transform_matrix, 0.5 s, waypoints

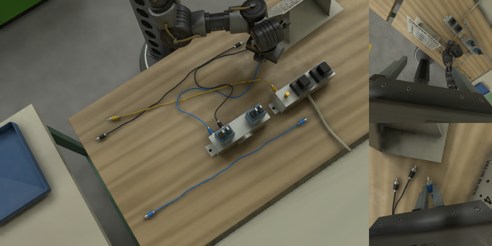R 446 -159 50, 1 18 -98, 100 -5 0, 12. L 457 1 571, 0 0 -100, 0 -100 0, 110. Base. Camera 535 -691 1111, -19 18 -96, 87 48 -8
right matrix: 0.052 0.999 0.008 0.446 0.983 -0.052 0.177 -0.159 0.177 -0.002 -0.984 0.050; gripper: 0.012
left matrix: 1.000 0.000 -0.001 0.457 0.000 -1.000 0.001 0.001 -0.001 -0.001 -1.000 0.571; gripper: 0.110
base: 0.000 0.000 0.000

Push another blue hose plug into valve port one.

right matrix: 0.361 0.930 0.065 0.463 0.914 -0.367 0.172 -0.159 0.183 -0.003 -0.983 0.053; gripper: 0.000
left matrix: 1.000 0.000 0.000 0.457 0.000 -1.000 0.000 0.001 0.000 0.000 -1.000 0.571
